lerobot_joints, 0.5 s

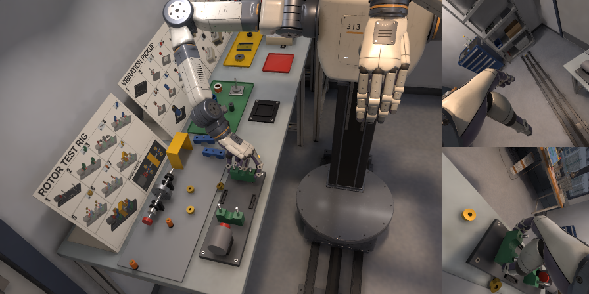R joints -45 99 12 116 128 -29 -100, 413 -323 64, 34 0 -94, 0 100 0, 72, tips 15 4 125, 24 91 126, 6 91 125, -10 43 56, -22 41 51. L joints 107 12 -60 92 69 -115 70, 508 -7 487, 0 0 -100, -100 0 0, 96, tips 15 12 123, 21 -106 124, 4 -106 125, -13 -107 122, -28 -104 102. Torso joints 747. Base. Camera 1068 -37 948, -61 -32 -73, -30 94 -16
{"right_j1.pos": -44.5, "right_j2.pos": 99.4, "right_j3.pos": 11.9, "right_j4.pos": 116.2, "right_j5.pos": 127.8, "right_j6.pos": -29.0, "right_j7.pos": -99.6, "right_grip.pos": 75, "right_thumb_x.pos": 14.9, "right_thumb_y.pos": 4.1, "right_thumb_z.pos": 124.6, "right_index_x.pos": 24.3, "right_index_y.pos": 90.8, "right_index_z.pos": 125.6, "right_middle_x.pos": 6.3, "right_middle_y.pos": 91.0, "right_middle_z.pos": 125.3, "right_ring_x.pos": -9.9, "right_ring_y.pos": 42.8, "right_ring_z.pos": 55.8, "right_little_x.pos": -21.8, "right_little_y.pos": 41.3, "right_little_z.pos": 50.9, "left_j1.pos": 107.3, "left_j2.pos": 11.7, "left_j3.pos": -59.7, "left_j4.pos": 91.7, "left_j5.pos": 69.5, "left_j6.pos": -115.2, "left_j7.pos": 70.2, "left_grip.pos": 100, "left_thumb_x.pos": 15.0, "left_thumb_y.pos": 12.0, "left_thumb_z.pos": 123.1, "left_index_x.pos": 21.1, "left_index_y.pos": -105.7, "left_index_z.pos": 124.2, "left_middle_x.pos": 4.0, "left_middle_y.pos": -106.2, "left_middle_z.pos": 125.3, "left_ring_x.pos": -12.6, "left_ring_y.pos": -106.9, "left_ring_z.pos": 121.5, "left_little_x.pos": -28.2, "left_little_y.pos": -104.4, "left_little_z.pos": 102.2, "t1.pos": 747.5, "forward.pos": 0.0, "left.pos": 0.0, "turn_left.pos": 0.0}

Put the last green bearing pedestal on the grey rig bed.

{"right_j1.pos": -47.4, "right_j2.pos": 102.0, "right_j3.pos": 11.6, "right_j4.pos": 115.5, "right_j5.pos": 133.0, "right_j6.pos": -25.7, "right_j7.pos": -104.5, "right_grip.pos": 59, "right_thumb_x.pos": 16.4, "right_thumb_y.pos": 40.0, "right_thumb_z.pos": 119.6, "right_index_x.pos": 23.4, "right_index_y.pos": 72.8, "right_index_z.pos": 125.4, "right_middle_x.pos": 6.3, "right_middle_y.pos": 74.0, "right_middle_z.pos": 122.8, "right_ring_x.pos": -10.1, "right_ring_y.pos": 43.1, "right_ring_z.pos": 55.7, "right_little_x.pos": -21.4, "right_little_y.pos": 41.3, "right_little_z.pos": 50.8, "left_j1.pos": 107.6, "left_j2.pos": 11.6, "left_j3.pos": -59.5, "left_j4.pos": 91.3, "left_j5.pos": 69.6, "left_j6.pos": -115.4, "left_j7.pos": 70.0, "left_grip.pos": 100, "left_thumb_x.pos": 15.0, "left_thumb_y.pos": 12.0, "left_thumb_z.pos": 123.1, "left_index_x.pos": 21.1, "left_index_y.pos": -105.6, "left_index_z.pos": 124.2, "left_middle_x.pos": 4.0, "left_middle_y.pos": -106.2, "left_middle_z.pos": 125.3, "left_ring_x.pos": -12.6, "left_ring_y.pos": -106.9, "left_ring_z.pos": 121.5, "left_little_x.pos": -28.2, "left_little_y.pos": -104.4, "left_little_z.pos": 102.2, "t1.pos": 744.7, "forward.pos": 0.1, "left.pos": 0.0, "turn_left.pos": 0.0}
